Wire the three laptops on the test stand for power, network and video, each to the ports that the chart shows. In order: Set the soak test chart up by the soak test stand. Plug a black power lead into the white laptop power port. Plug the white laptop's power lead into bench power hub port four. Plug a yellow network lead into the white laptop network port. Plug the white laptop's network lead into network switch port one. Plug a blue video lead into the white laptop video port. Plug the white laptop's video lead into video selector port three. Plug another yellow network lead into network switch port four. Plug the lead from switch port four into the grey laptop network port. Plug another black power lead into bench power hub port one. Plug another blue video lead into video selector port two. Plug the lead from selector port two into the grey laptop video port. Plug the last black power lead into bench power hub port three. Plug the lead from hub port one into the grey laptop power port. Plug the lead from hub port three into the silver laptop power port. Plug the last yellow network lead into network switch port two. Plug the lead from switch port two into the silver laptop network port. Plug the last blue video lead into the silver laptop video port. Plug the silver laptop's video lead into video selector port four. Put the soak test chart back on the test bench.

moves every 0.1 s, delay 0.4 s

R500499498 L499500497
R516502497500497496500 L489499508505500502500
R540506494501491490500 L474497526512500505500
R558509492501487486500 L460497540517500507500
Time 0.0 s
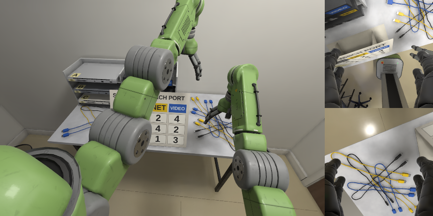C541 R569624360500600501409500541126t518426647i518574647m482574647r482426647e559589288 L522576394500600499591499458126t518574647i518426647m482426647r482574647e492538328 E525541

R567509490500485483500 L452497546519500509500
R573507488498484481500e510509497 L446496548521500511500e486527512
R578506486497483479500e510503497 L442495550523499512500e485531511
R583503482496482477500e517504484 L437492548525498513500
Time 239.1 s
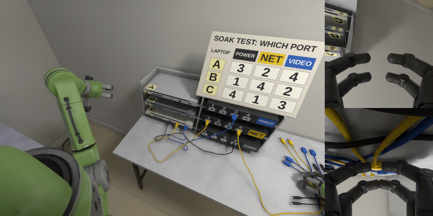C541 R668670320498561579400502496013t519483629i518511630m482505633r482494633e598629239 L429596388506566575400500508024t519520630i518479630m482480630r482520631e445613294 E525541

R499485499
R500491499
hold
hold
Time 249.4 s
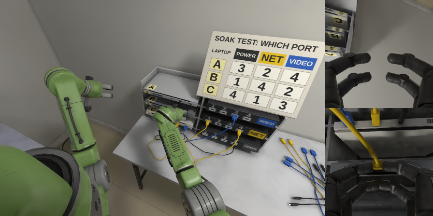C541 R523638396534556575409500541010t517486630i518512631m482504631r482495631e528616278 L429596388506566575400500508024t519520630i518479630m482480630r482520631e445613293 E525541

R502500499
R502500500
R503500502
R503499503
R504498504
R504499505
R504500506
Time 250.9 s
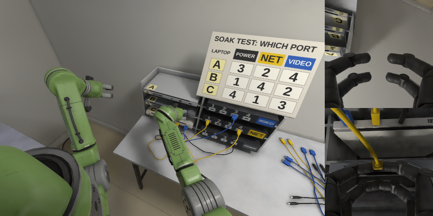C541 R523638398534557575409500541010t517486629i518512630m482504631r482495631e528615280 L429596389506566575400500508024t519520630i518479630m482480630r482520631e446613295 E525541

R503499501501500500500
hold
hold
R502499499t501515491i500477485m500477482r500523483
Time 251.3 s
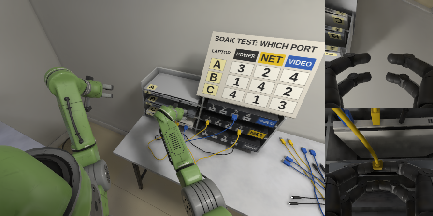C541 R523638398534557575409500541010t517486630i518512631m482504631r482495631e528615280 L429596388506566575400500508024t519520630i518479630m482480630r482520631e446613294 E525541

R501499497t500505497i500491496m500491495r500509495
R501499497t500499500i500499500m500499500r500501500
Rt500498500i500501500m500501500r500499500
Rt500498499i500502499m500501499r500499499
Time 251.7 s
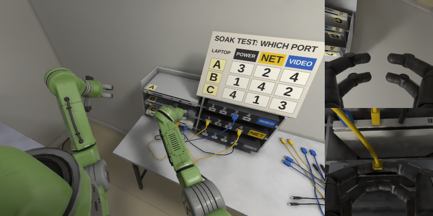C541 R523638397534556575409500541010t517486630i518512631m482504631r482495631e528615279 L429596388506566575400500508024t519520630i518479630m482480630r482520631e446613294 E525541

Rt500498499i500502499m500501499r500499499
Rt500495500i500505499m500506499r500494499
R500499498i500506499m500512499r500489499
R498498494t501498501i500504500
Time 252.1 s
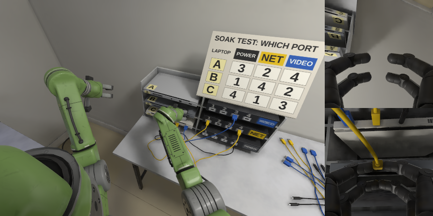C541 R523638396534556575409500541013t517485630i518513632m482506633r482493632e528616278 L429596388506566575400500508024t519520630i518479630m482480630r482520631e445613293 E525541

R496496489t501502501i500501500r500494500
R493494482499500501500i500499500r500498500
R490490476498500501500
R487485470495500502500
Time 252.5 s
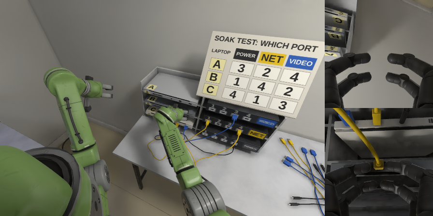C541 R523638396534556575409500541022t517480630i518518630m482512631r482487631e527616278 L429596388506566575400500508024t519520630i518479630m482480630r482520631e445613293 E525541

R485481467492500503500m500499500
R488481472492500503500
R492486479494500502500
R496492489
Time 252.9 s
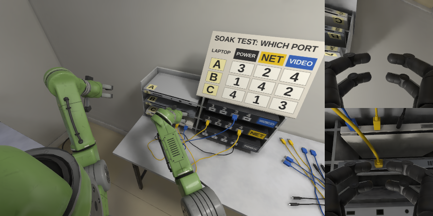C541 R520636390533557575409499541021t518482631i518519630m482519631r482482631e527619273 L429596388506566575400500508024t519520630i518479630m482480630r482520631e445613293 E525541

R499497496
Re497502505
hold
hold
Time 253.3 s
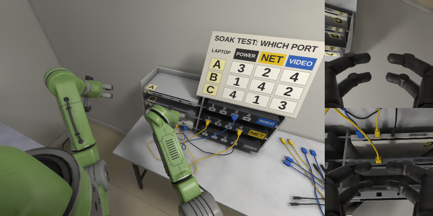C541 R515629378530565569409500540021t518482631i518519630m482518631r482482631e525618271 L429596388506566575400500508024t519520630i518479630m482480630r482520631e445613293 E525541

R508499492500501500500 L505499496501497500500
R517499485500502500500 L511499494501494500500t500498499i500503499m500504498r500496498
R530499475500503500500 L520497492501489500500t500499500i500501500m500501500r500499500
R541499467500504500500 L526496489501485500500t500498500i500502499m500503499r500497499
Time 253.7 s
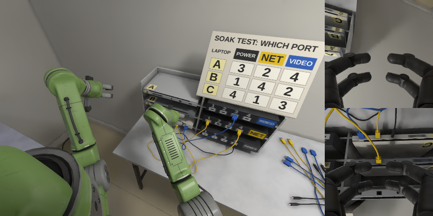C541 R514629377531566568409500541021t518482631i518519630m482518631r482482631e525618271 L429596388506566575400500508024t519520630i518479630m482480630r482520631e445613293 E525541

R548499461500505499500 L531495487501483500500t500500501i500500501m500499501r500501501
R551497459501505499500 L533495486502481501500
R550497459501505499500 L532496486502481501500
R549497461500506499500 L531498486501481500500
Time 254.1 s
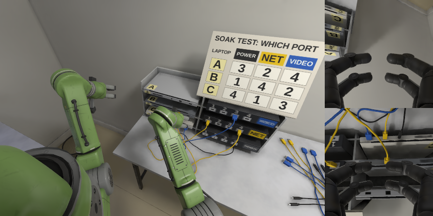C541 R521628372532566568410500543021t518482631i518519630m482518631r482482631e528622267 L433596386499565576400500499022t519519630i518481630m482482630r482518630e449615291 E525541

R548496462499506500500 L531500487500481500500
R549493464498506500500 L530504487499480500500
R551487468497507501500 L525517486495479497500
R553481473495508503500 L520531486492479494500
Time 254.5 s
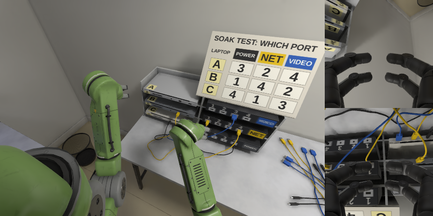C541 R541628355537565567412500548021t518482631i518519630m482518631r482482631e537630254 L445594381479563574404500473022t519519631i518481631m482481630r482519631e459618288 E525541

R552476478494508504500e515489517 L514542486489479492500
R547474483493507504500 L509546487488480490500
R535479488494505503500 L505537490491484491500e500495501
R523486491496504502500e506489506 L504524493494490493500e500500504
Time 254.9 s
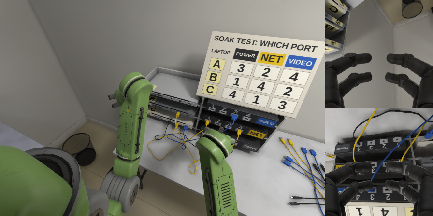C541 R562624341541567562417500555021t518482631i518519630m482518631r482482631e545633245 L457598375459566563416500446022t519519631i518481631m482481630r482519631e468616287 E525541

R511492494e505493506 L503511496497495496500
R503496497499501501500
L500499499
hold
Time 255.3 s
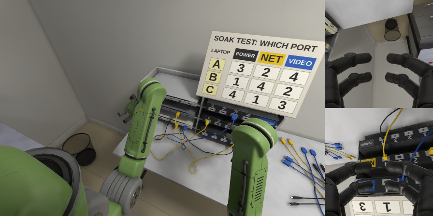C541 R581616333542574552422500563020t518482631i518518630m482518631r482482631e551627250 L461616369453579540435499424022t519519631i518481631m482481630r482519631e469614286 E525541

hold
hold
R500500499
L500499499
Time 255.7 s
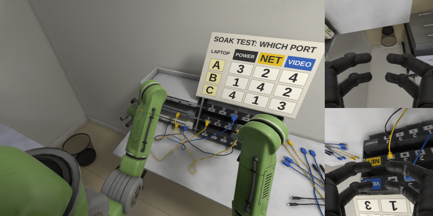C541 R584614332542576550423500564020t518482631i518518630m482518631r482482631e553625252 L461620369454581536438499422022t519519631i518481631m482481630r482519631e470615287 E525541

R500500499
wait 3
B500498500
B500493500
L501499499 B500485500
B500477500
B500470500
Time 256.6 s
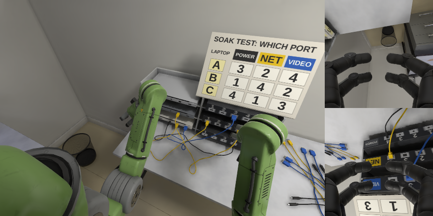C541 R584615332542576550423500564020t518482631i518518630m482518631r482482631e553626252 L461620369454581536438499422022t519519631i518481631m482481630r482519631e470614287 E525541

B500463500
B500456500
R500499499 B500450500
B500445500
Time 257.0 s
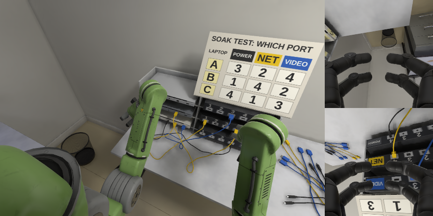C541 R585614331542576550423501564020t518482631i518518630m482518631r482482631e554626251 L462620368454581536438499422022t519519631i518481631m482481630r482519631e471614286 E525541

B500440500
B500436500
B499433500
B499431501
